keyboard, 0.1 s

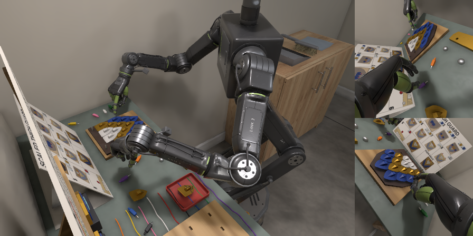R -275 701 972, -5 99 -9, -49 -10 -86, 0, tips 33 78 94, 29 110 121, 5 40 64, -10 37 59, -22 38 55. L -184 670 599, -15 99 -3, 57 6 -82, 20, tips 15 -29 125, 24 -64 126, 6 -64 125, -10 -41 66, -22 -39 59. Base. Camera 753, -1 63 78, 100 2 0

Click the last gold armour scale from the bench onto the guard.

L> d10 s18 k1 j2
